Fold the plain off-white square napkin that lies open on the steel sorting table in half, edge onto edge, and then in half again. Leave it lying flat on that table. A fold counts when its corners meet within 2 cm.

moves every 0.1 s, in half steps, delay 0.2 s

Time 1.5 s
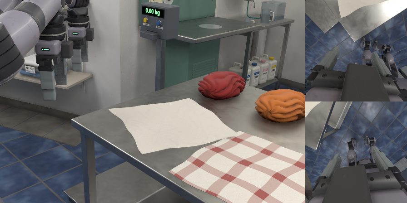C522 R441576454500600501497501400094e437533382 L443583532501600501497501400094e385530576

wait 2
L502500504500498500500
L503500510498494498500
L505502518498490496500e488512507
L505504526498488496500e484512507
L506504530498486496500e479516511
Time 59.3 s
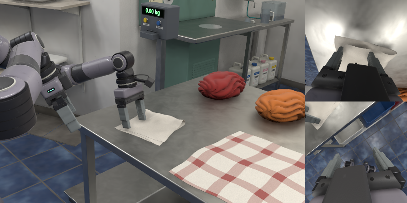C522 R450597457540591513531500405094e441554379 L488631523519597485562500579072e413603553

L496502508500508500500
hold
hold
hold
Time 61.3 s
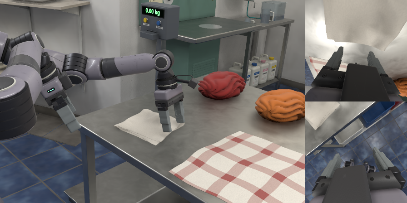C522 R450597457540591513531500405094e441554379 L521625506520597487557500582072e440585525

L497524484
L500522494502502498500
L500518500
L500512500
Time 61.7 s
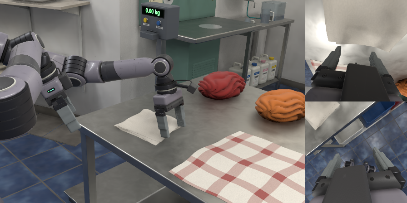C522 R450597457540591513531500405094e441554379 L520629504520597487560498580084e439587524

L500510500
L500510500
hold
hold
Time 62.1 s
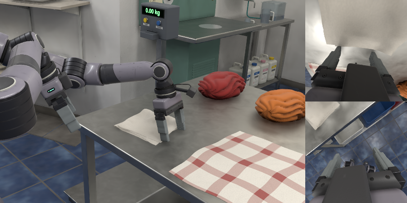C522 R450597458540591513531500405094e441554379 L520631504521597487560498580084e439588524

L500504500502500500500
L498504500
L496504498
L496504496
L494504494e496502508
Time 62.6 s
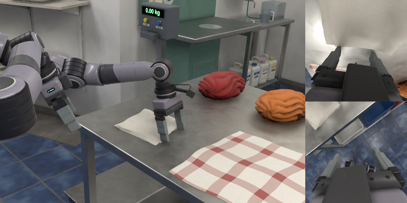C522 R450597458540591513531500405094e441554379 L520631504521597488560497580084e439588524

L494504494
hold
hold
R500500500 L498504500
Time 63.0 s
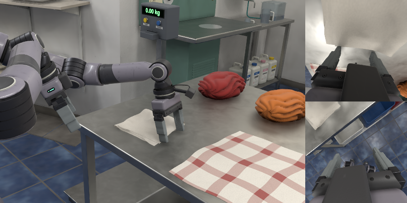C522 R450597458540591513531500405094e441554379 L519631503521597488560497580084e438588525

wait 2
L502504504502500498500
L504502508504498496500
L505502512504496496500
L507504514504494498500
L509504515506494498500
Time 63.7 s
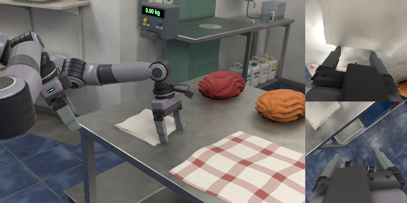C522 R450597457540591513531500405094e441554379 L520631503522597489559496580084e438589525

L507502512506496496500
L505504510
L502504506502498498500
hold
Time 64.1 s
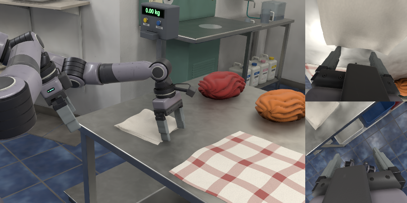C522 R450597457540591514531500405094e441554379 L521631505524597492557493582084e438588525

hold
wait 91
L500496502
L502484504
L503466520500500506500
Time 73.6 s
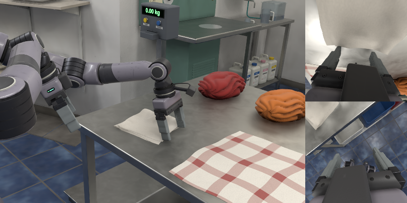C522 R450597458540591513531500405094e441554379 L521630506525597493556492583084e438588526

L504456538499502512500
L507464554499502514500
L509482561499502514500
L507498552499500512500
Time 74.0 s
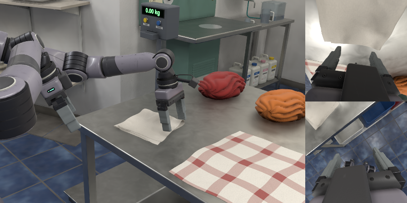C522 R450597458540591513531500405094e441554379 L522623513518598492557496582084e441580525

L504506538502500508500
L501508524502500504500
hold
hold
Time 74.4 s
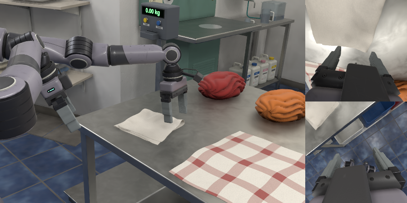C522 R450597458540591513531500405094e441554379 L523623521512599492557500582084e444570520

hold
hold
hold
L495508490
L487516479
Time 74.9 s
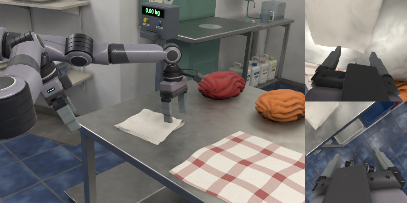C522 R450597458540591513531500405094e441554379 L523624522512599492557500582084e445567519

L485522479
L491518487
L495516490
L494512492
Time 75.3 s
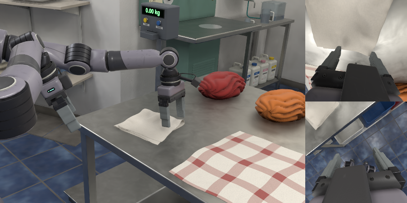C522 R450597458540591513531500405094e441554379 L521627518512599492557500582084e442577523

L494510492
L494506492
L494504494
hold
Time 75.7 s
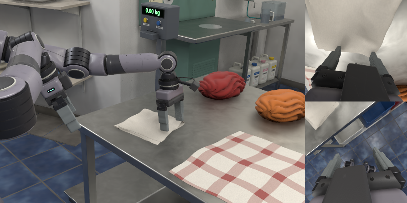C522 R450597458540591513531500405094e441554379 L520629516512599492557500582084e441580524

hold
hold
L504494502
L508490508
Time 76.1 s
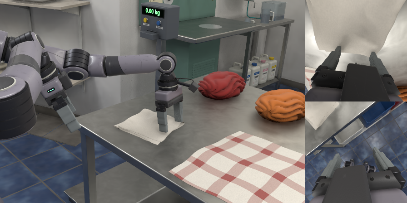C522 R450597458540591513531500405094e441554379 L519629516511599492557500582084e441581525

L509494511
L507502512
L504510508
L500514502
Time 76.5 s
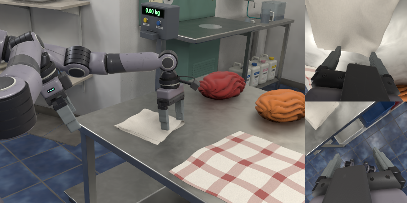C522 R450597458540591513531500405094e441554379 L521628518511599492557500582084e442577523

L496512494
L496508492
L494504492
L492502492
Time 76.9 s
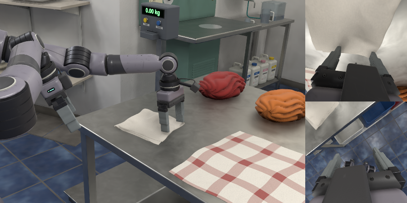C522 R450597458540591513531500405094e441554379 L520631518511599492557500582084e442578523

L494502494
hold
hold
hold
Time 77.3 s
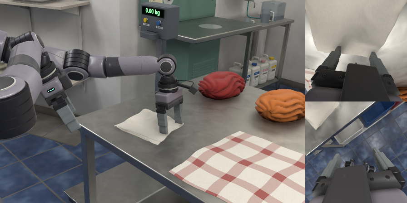C522 R450597458540591513531500405094e441554379 L519631516511599492557500582084e441581524

L500488500
L502480496
L507478484496496494500
L510486468493492490500
L510498462491492489500
L512506463493492490500
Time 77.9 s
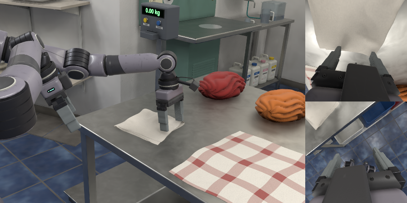C522 R450597457540591514531500405094e441554379 L520628514514599491556500583084e440582525

L507514476
L502518492
L500518500
L500514500
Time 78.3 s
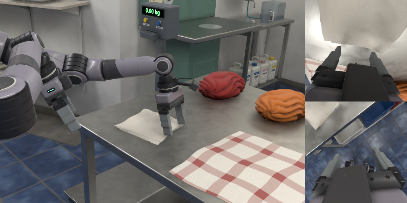C522 R450597458540591513531500405094e441554379 L522629508520597488552500585084e440585524

L500512500
L500510500
L500510500
hold
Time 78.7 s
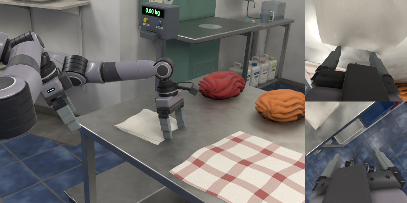C522 R450597458540591513531500405094e441554379 L522631508520597488552500585084e439586523

L500510500500500500500
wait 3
L498510498500500500505
L496510496
hold
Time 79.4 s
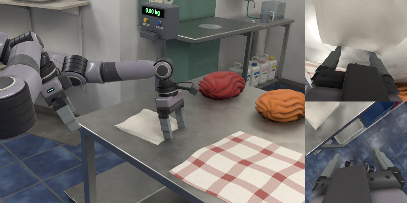C522 R450597457540591513531500405094e441554379 L522631508521597487552500585084e439586524

L496510500
hold
hold
hold
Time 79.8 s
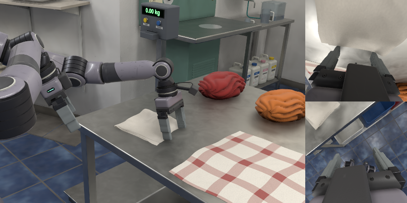C522 R450597457540591513531500405094e441554379 L522631507521597487552500585089e439587524

hold
L496510502500504502503
L494510500502508502500
L492510502502512502500
L492510502500512502500e497498512
Le497500510
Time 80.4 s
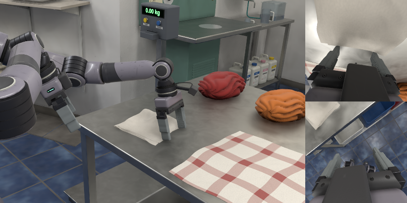C522 R450597457540591513531500405094e441554379 L521631507521597487555500583092e439587524

hold
hold
hold
hold
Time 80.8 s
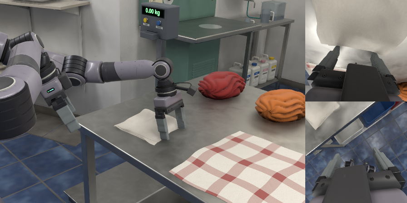C522 R450597457540591514531500405094e441554379 L521631507520597486559500581092e439586525

hold
L498492502
L494474498
L487462479500496500500
L474468461
L465484448500494500500
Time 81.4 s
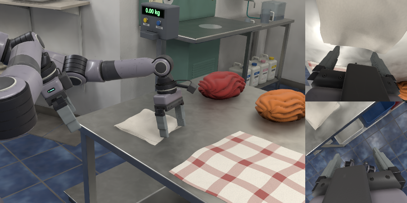C522 R450597458540591513531500405094e441554379 L519627506520597486558500582092e439586526

L463494444
L469500450500496500500
L476502461
L487502479
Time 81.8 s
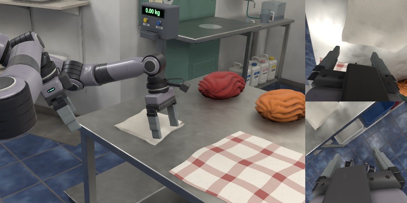C522 R450597458540591513531500405094e441554379 L512625495521597487555500583092e436592526

hold
L500500500
hold
L500502500500500500495
L498506500500504500500
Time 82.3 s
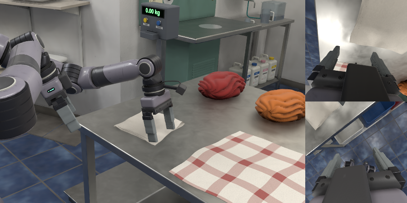C522 R450597458540591513531500405094e441554379 L511625492520597487555500584092e435594525

L496510500502508498500
L496512500502510498495
L496514500502512498500
L496512500502510498495
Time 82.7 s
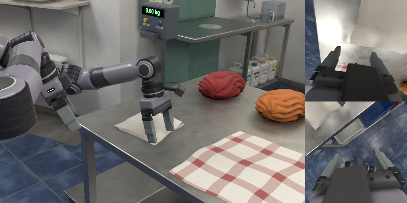C522 R450597458540591513531500405094e441554379 L510627492521597487558499582082e435594526

L496508500502506498500
L498504500502504500495
L500502500
L500500500500500500495
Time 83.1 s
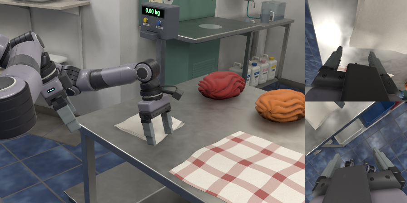C522 R450597458540591513531500405094e441554379 L509629492521597487563497578072e434596527

hold
L500500500500500500495
hold
L500500500500500500495
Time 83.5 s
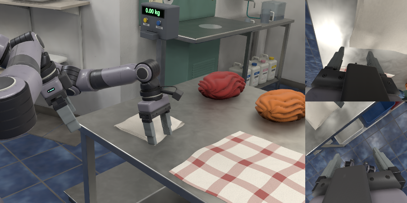C522 R450597458540591513531500405094e441554379 L509629492521597487563497578062e434596526

L500500500
L500500500500500500495
hold
L500500500500500500495
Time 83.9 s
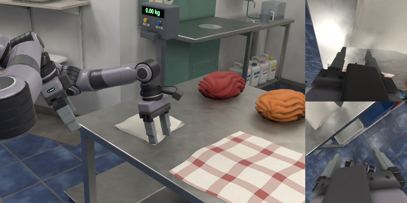C522 R450597458540591513531500405094e441554379 L510629492521597487563497578052e434596526

hold
L500500500500500500495
hold
L500500500500500500495
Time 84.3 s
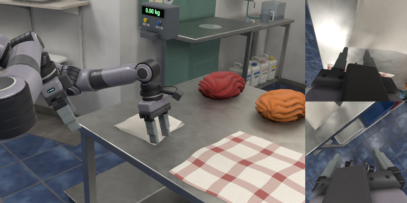C522 R450597458540591513531500405094e441554379 L510629492521597487563497578042e434596526

hold
L500500500500500500495
hold
L500500500500500500495
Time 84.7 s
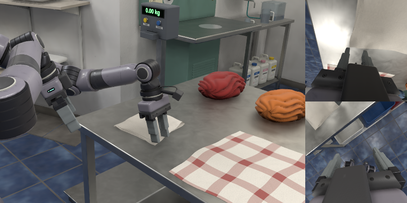C522 R450597458540591513531500405094e441554379 L510629492521597487563497577032e434596526

hold
hold
L500506500
L500516500
L500522500
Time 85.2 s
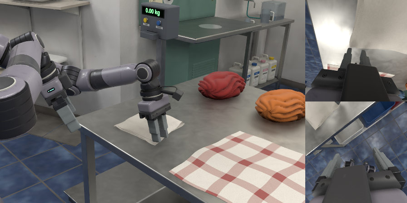C522 R450597458540591513531500405094e441554379 L510629492521597487563497577027e434596526

L500518500
L500510500500500500497
hold
hold
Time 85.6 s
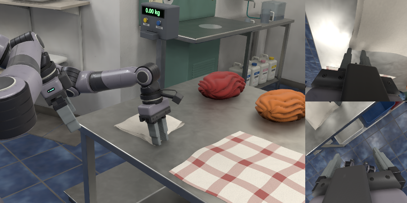C522 R450597458540591513531500405094e441554379 L510631492521597487563497578027e433597526

L500510500500500500496
hold
hold
L500510502500500502495
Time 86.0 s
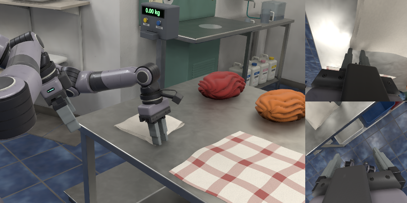C522 R450597457540591513531500405094e441554379 L510631492521597487563497578023e433597526

hold
hold
L498510500502500500500
hold
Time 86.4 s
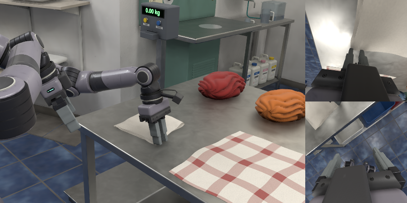C522 R450597457540591514531500405094e441554379 L510632492521597487563497578018e434597526

L498510500502500500500
hold
hold
L498492500500502500500
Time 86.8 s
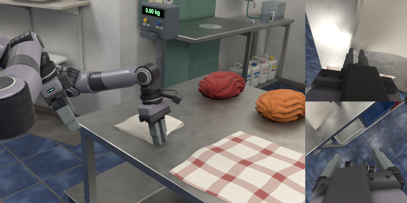C522 R450597458540591513531500405094e441554379 L510632492521597487563496578018e433597526

L496476502500508500500
L494464506500520500500
L487464509500530500500
L483470511500536500500
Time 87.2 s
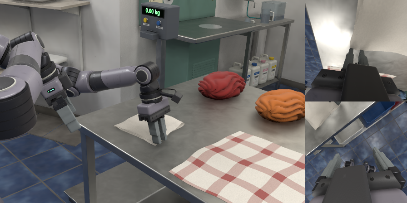C522 R450597458540591513531500405094e441554379 L509630492521597487565496576018e434596526

L483478511500536500500e497486526
L490486507500524500500
hold
hold
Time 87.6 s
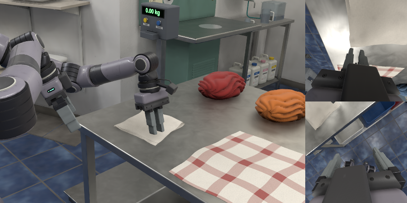C522 R450597458540591513531500405094e441554379 L506623494517597482582496557018e434593531

hold
L492500506500514500513
L483498513500528500500
L477498519500536500500
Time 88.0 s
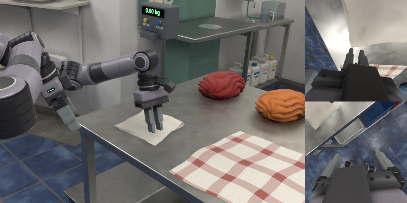C522 R450597458540591513531500405094e441554379 L506623495516597482584496555018e434593532

L477498519500538500500
L477498517500538500500
L479496517500538500500
L477498517500538500500
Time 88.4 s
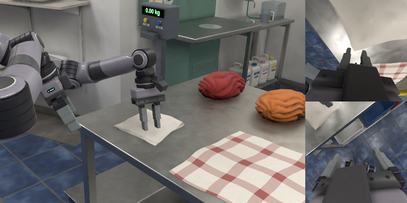C522 R450597458540591513531500405094e441554379 L502622498512597479594496535031e432593536

L477498519500540500500
L477500519500540500500
L477500519500538500500
L477500519500538502500
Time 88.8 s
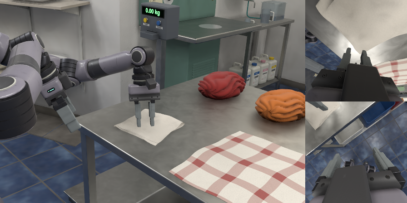C522 R450597458540591513531500405094e441554379 L496622502505597476600496503031e430593540

L477500519500538502500
L477500519500538500500e493482528
L477502519500540500500e492480530
L477500521500538500500e493480528
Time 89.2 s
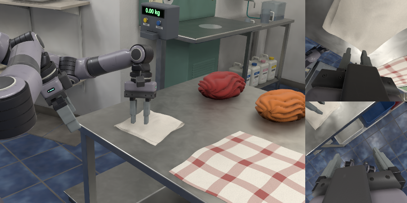C522 R450597458540591513531500405094e441554379 L492621505499597476598496479031e429592543

L477502519500538500500e493482524
L477502519500538500500e493484522
L479502519500538500500e493488518
L479504519500540500500e493484520
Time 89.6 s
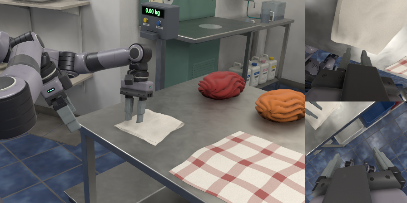C522 R450597458540591513531500405094e441554379 L487622510492597477586496450031e427587550

L477504521500540500500e493482520
L477504521500538500500e493488516
L477506519500538500500e493486516
L479508519500538502500e493480518
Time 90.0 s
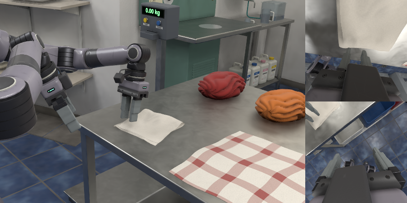C522 R450597458540591513531500405094e441554379 L482623514486597481569496428031e425584554

L479508521500538500500e493486516
L481510519500538500500
L481512517500538500500
L485516513500534500500
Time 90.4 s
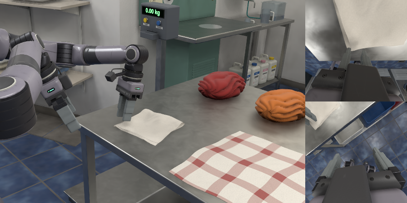C522 R450597458540591513531500405094e441554379 L478624518481597485550496413031e424582556

L489516509500528500500
L496510506500516500500
L500504502500506500500
L500500500
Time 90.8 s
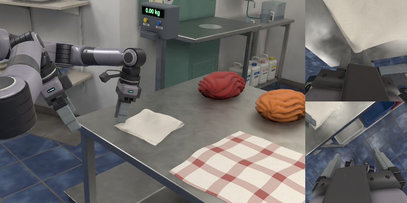C522 R450597458540591513531500405094e441554379 L475627520478597490527496404031e423582558

hold
L500500500
L500508502
L498518502
